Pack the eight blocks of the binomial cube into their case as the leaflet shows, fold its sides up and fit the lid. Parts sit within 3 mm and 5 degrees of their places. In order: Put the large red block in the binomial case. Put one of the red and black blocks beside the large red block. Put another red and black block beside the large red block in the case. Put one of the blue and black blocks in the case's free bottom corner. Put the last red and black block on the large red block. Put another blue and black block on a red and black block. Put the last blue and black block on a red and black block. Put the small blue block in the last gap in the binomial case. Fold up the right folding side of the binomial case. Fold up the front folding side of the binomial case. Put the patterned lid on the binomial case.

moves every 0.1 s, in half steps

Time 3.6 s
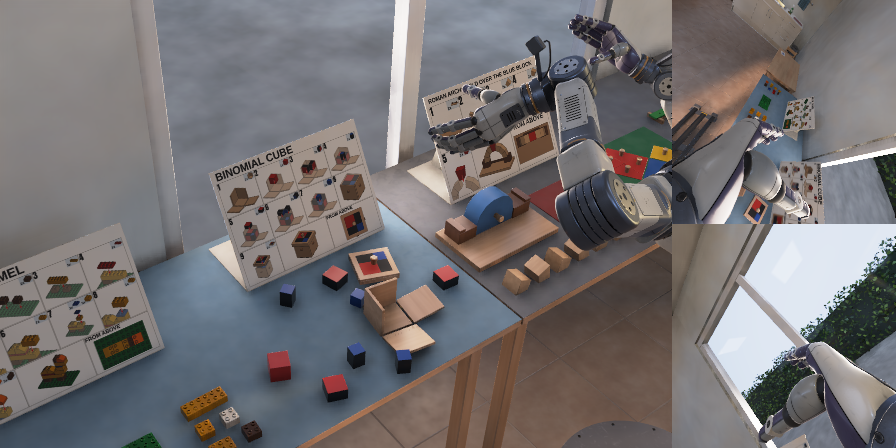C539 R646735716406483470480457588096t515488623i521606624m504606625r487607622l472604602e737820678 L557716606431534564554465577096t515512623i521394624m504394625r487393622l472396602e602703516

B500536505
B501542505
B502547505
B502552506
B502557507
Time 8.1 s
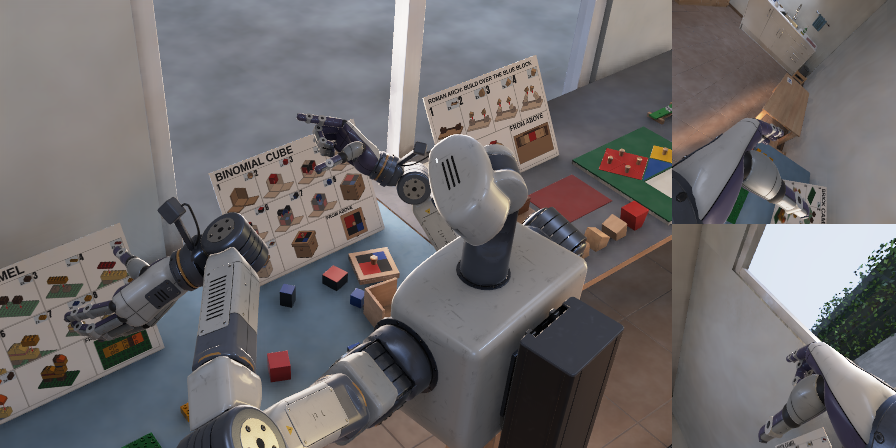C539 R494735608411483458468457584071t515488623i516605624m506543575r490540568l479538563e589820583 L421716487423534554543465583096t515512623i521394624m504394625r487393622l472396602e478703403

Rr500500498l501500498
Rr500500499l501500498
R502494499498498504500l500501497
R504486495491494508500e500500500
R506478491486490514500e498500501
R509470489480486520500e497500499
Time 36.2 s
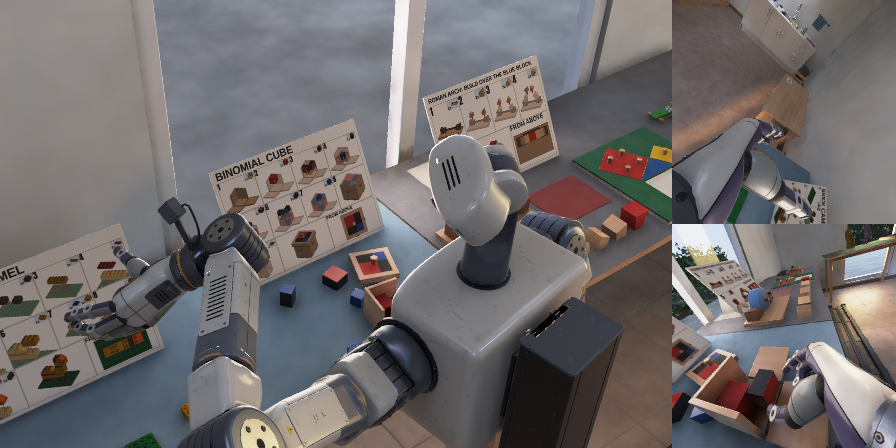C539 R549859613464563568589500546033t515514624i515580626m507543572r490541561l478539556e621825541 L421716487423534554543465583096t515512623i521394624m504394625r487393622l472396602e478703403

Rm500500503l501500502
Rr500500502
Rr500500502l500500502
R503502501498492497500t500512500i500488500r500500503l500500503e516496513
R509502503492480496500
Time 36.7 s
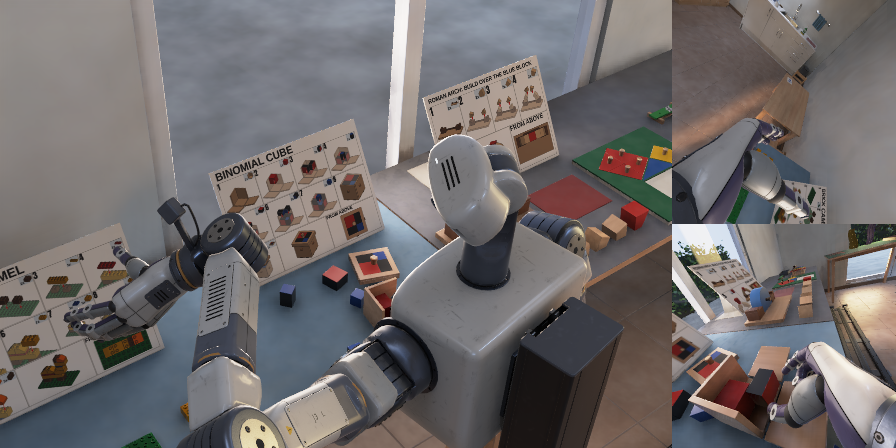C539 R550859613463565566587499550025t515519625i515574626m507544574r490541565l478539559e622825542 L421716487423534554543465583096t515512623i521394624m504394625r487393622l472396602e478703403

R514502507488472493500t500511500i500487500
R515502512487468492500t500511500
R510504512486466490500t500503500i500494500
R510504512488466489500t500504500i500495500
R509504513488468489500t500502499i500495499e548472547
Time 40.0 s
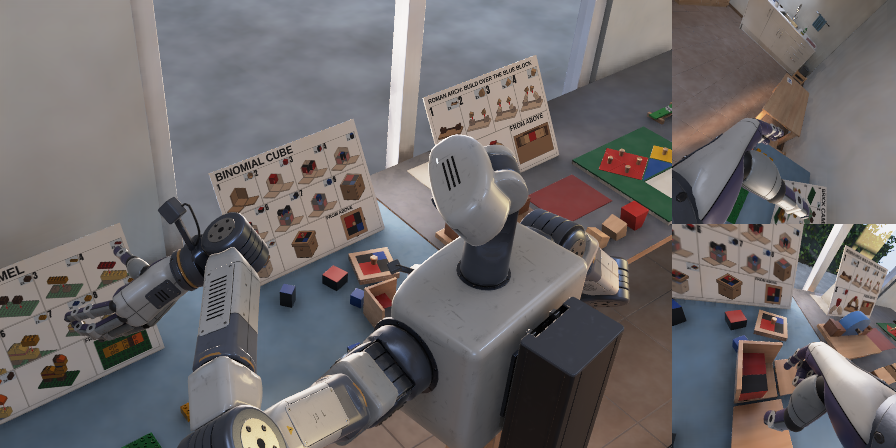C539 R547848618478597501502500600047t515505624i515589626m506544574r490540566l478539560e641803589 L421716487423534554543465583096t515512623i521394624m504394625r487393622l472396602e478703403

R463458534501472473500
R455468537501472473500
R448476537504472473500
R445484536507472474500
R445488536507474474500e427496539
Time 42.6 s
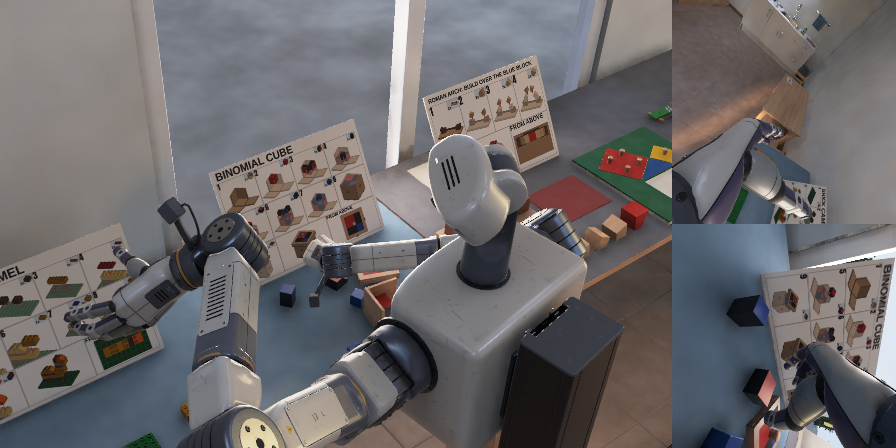C539 R504855652538577551420500560046t515505625i515589626m506544574r490540566l478539560e586800609 L421716487423534554543465583096t515512623i521394624m504394625r487393622l472396602e478703403

R503538505
R504540507
R505534504
R505526504
R502516503
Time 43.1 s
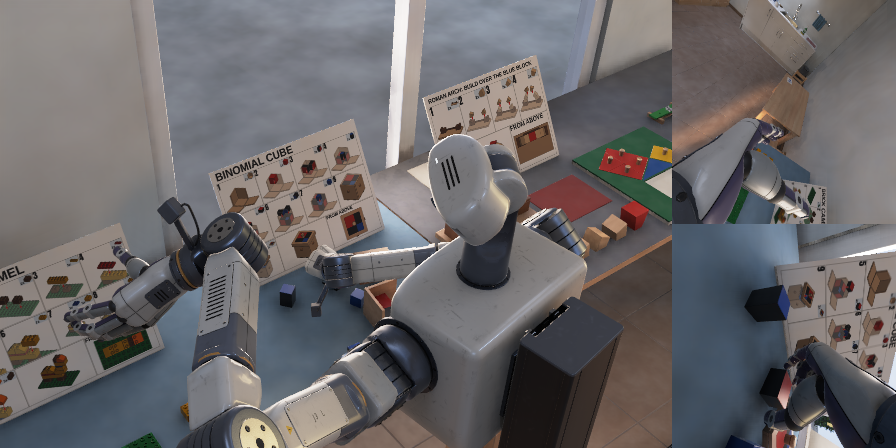C539 R505864654539577551420500560046t515505625i515589626m506544574r490540566l478539560e586803606 L421716487423534554543465583096t515512623i521394624m504394625r487393622l472396602e478703403

hold
hold
hold
Rt500504500i501497500
hold
Rt500504500i500497500
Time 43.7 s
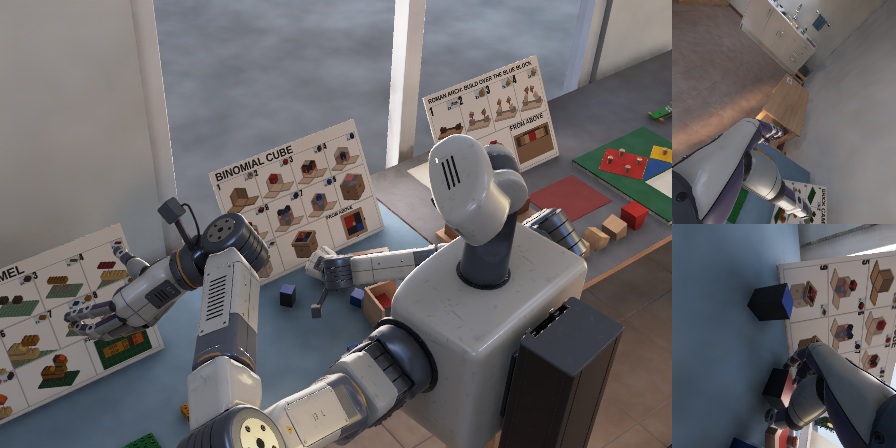C539 R505865654538577551420500560042t515508625i515586626m506544574r490540566l478539560e585803606 L421716487423534554543465583096t515512623i521394624m504394625r487393622l472396602e478703403

Rt500504500i500496500
hold
Rt500504500i500497500
Rt500503500i500496500
Rt500503500i500496500
Rt500503500i500496500
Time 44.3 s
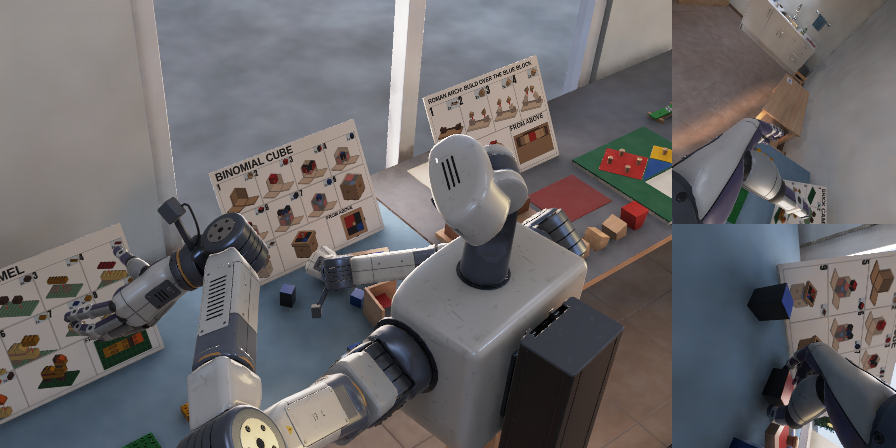C539 R505865654538577551420500560034t515513625i515580626m506544574r490540566l478539560e585803606 L421716487423534554543465583096t515512623i521394624m504394625r487393622l472396602e478703403

Rt500504500i500495500
Ri500495500
Rt500504500i500494500
Rt500504500i500494500
Rt500501500i500498500
R502492499493502504500t500506499i500493498m500500499r500500499l500500499
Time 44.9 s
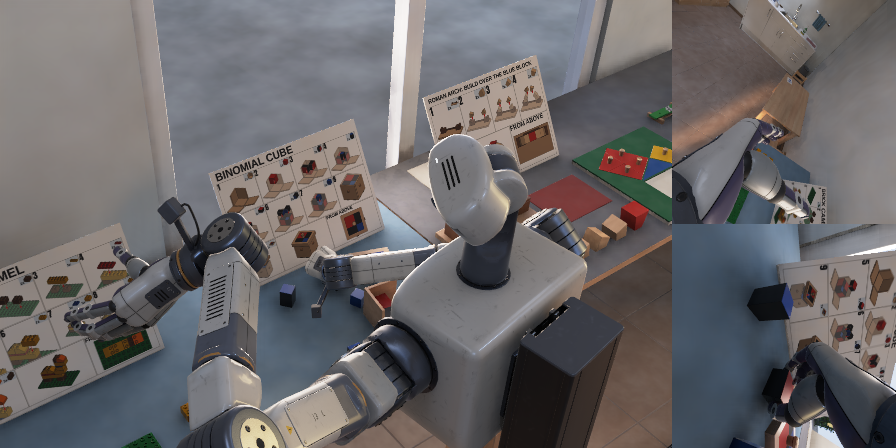C539 R505865654538577551420500560027t515517625i515574626m506544574r490540566l478539560e585803606 L421716487423534554543465583096t515512623i521394624m504394625r487393622l472396602e478703403

R503480501483506514500t501513498i501487497m500500497r500500497l501500497
R507464503474510522500t501518497i502482496
R509450503469510525500m500500497r500500497
R519438500469510525500t501519496i502482496m500500497r500500497l501500498e554476527
R532428493470510527500m500500497l501500498e565472526
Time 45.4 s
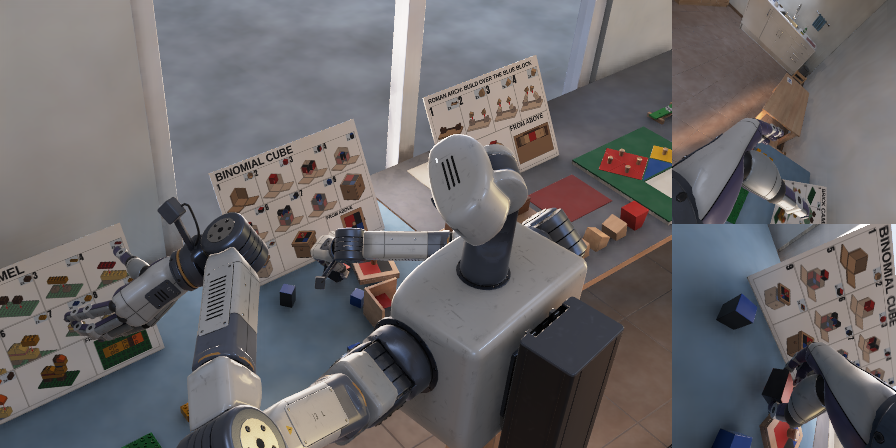C539 R507856653526591531424500565025t515518624i515572625m506544570r490540562l479539556e594799610 L421716487423534554543465583096t515512623i521394624m504394625r487393622l472396602e478703403

R546424486470512527500m500500497r500500497l500500498e578472520
R558428479470512527500t501518497m500500497r500500497l500500498e590470513
R566440473472512526500e598470507
R572450471473512528500m500500497r500501497l500501498
R577462468471512529500
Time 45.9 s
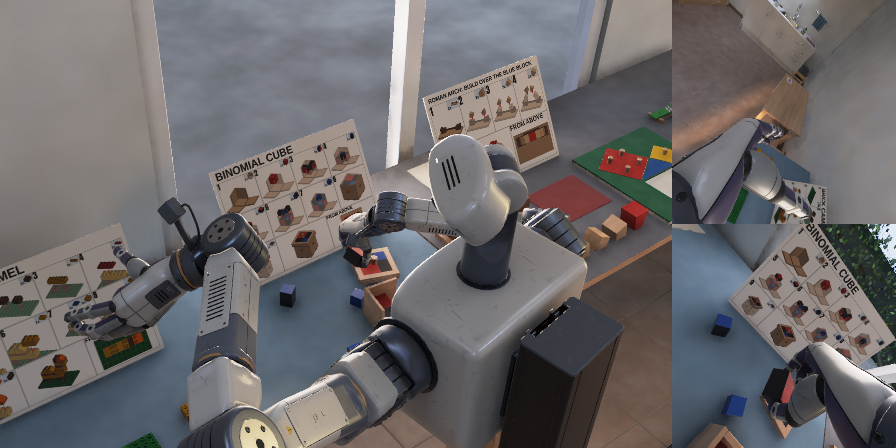C539 R518840648507599508431499572025t515518624i515572625m506544566r491540559l479539554e617792613 L421716487423534554543465583096t515512623i521394624m504394625r487393622l472396602e478703403

R582470465472510530500t501518496m500500497l500501498
R586482463472510530500m500501498r499501499l500501499
R586490460474510529500
R583504459474512529500
R581516456475512531500r500502499l500501499
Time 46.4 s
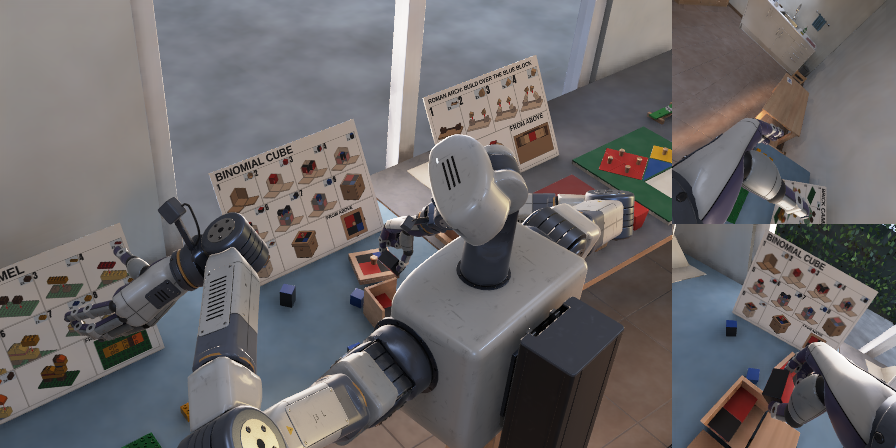C539 R540835636478596484439499579026t515518624i514572625m506545563r490541557l478541552e647774608 L421716487423534554543465583096t515512623i521394624m504394625r487393622l472396602e478703403

R570534456476512533500
R560550456476510533500
R541566461476510533500
R518576469478510532500
R501574480479510533500
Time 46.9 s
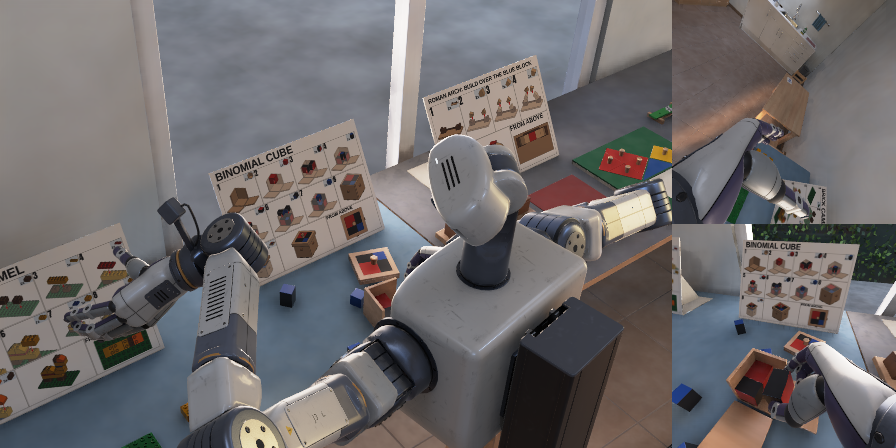C539 R552847626450581469447500585026t515518624i514572625m506545563r490543556l478542551e658768601 L421716487423534554543465583096t515512623i521394624m504394625r487393622l472396602e478703403

R491558489480510535500
R491540497483510528500
R492524498490506518500
R494514499496502508500
R496506498
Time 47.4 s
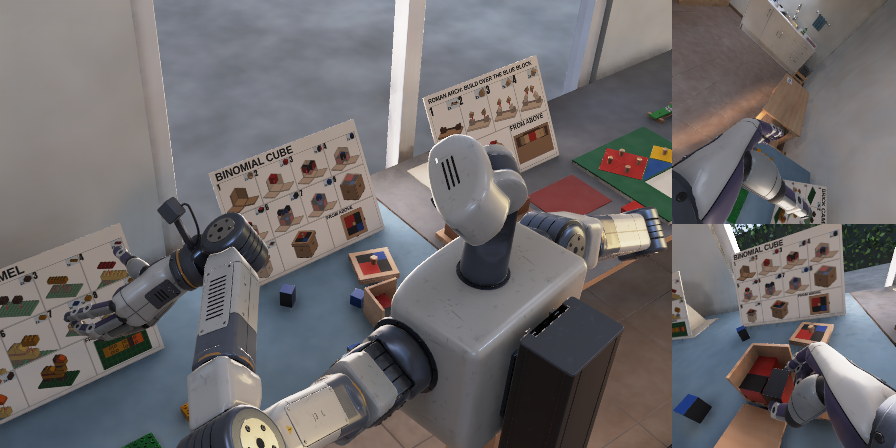C539 R549857624433565464452500588026t515518624i514572625m506545563r490543556l478542551e656779597 L421716487423534554543465583096t515512623i521394624m504394625r487393622l472396602e478703403

hold
hold
hold
R497504502
R492510503
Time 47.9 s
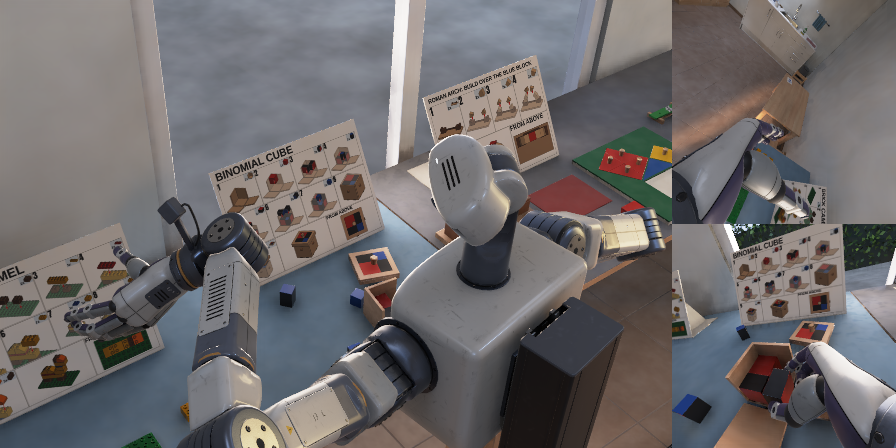C539 R549857624433565464452500588026t515518624i514572625m506545563r490543556l478542551e655780597 L421716487423534554543465583096t515512623i521394624m504394625r487393622l472396602e478703403

R489512502
R490512499
R493510500
R494508499t500518497i503482496
R496504501
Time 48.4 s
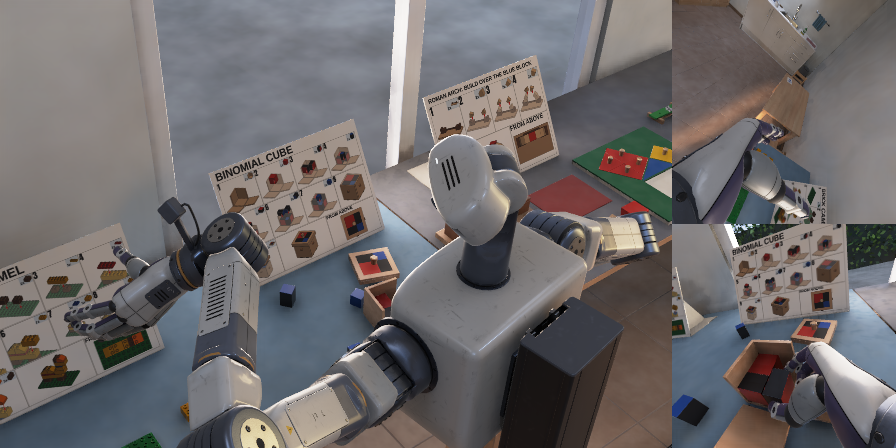C539 R546860624433565464452500588026t514518624i515572625m506545563r490543556l478542551e653783597 L421716487423534554543465583096t515512623i521394624m504394625r487393622l472396602e478703403

hold
hold
hold
R502502499t501509499i501491499
Rt500499500i500499500
R501502502t500498500i500502500
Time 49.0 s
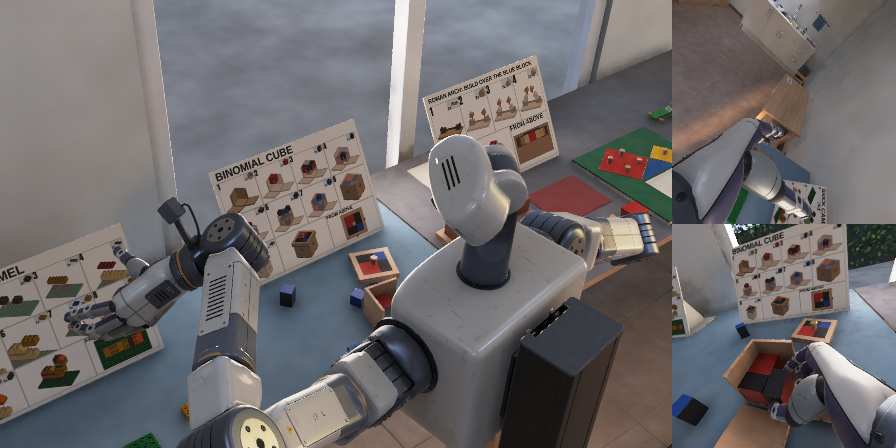C539 R546860624433565464452500588027t514517625i515573626m506545563r490543556l478542551e653783597 L421716487423534554543465583096t515512623i521394624m504394625r487393622l472396602e478703403

R504502502t500496500i500504500
R512496507t500495500i500507500m500499503r500499502l500499501
R522492512m500500506r500497503l501497503
R530490516t501499500i500503500m500500506r500498506l500499504
R533494517t501501500m500500506r500499504l500499503
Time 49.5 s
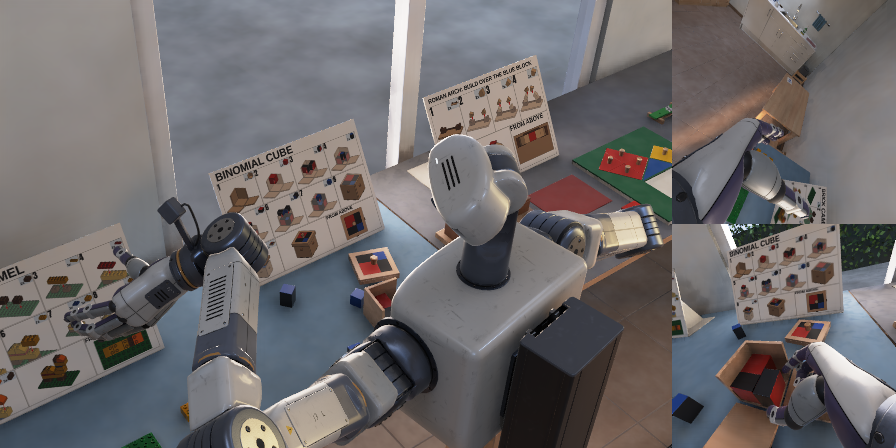C539 R551859627433565464452500588035t515512624i515580626m506544569r490540560l478540554e654779598 L421716487423534554543465583096t515512623i521394624m504394625r487393622l472396602e478703403

R519496511m500499505r500500503l500499506
R508498504m500499504r500501504
Rt500501500m500500503
Rr500500502
Rr500500502
R499502496502508496500t500512500i500488500r500499502
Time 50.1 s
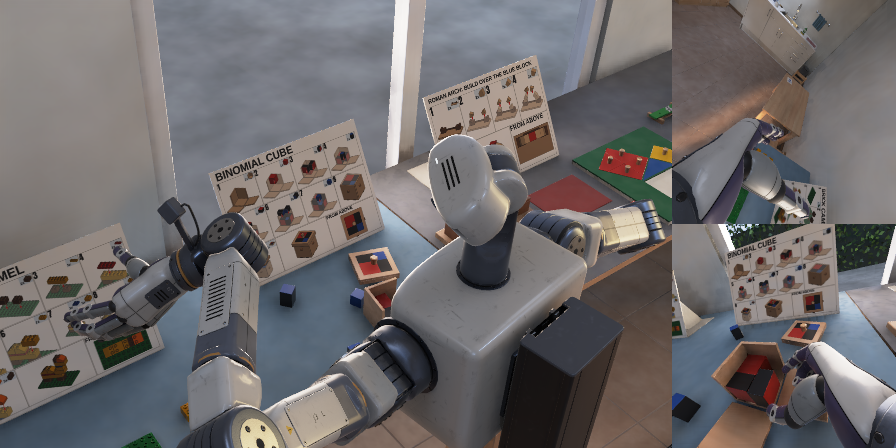C539 R553858628433565464452500588033t515514624i515580626m506544574r490541565l478539559e655777599 L421716487423534554543465583096t515512623i521394624m504394625r487393622l472396602e478703403

R502502489503520491500
R507504481506530487500t500511500i500487500
R510502482506536484500t500511500
R508504483507538481500t500503500i500493500e492604347
R503506483505538482500t500504500e470596357
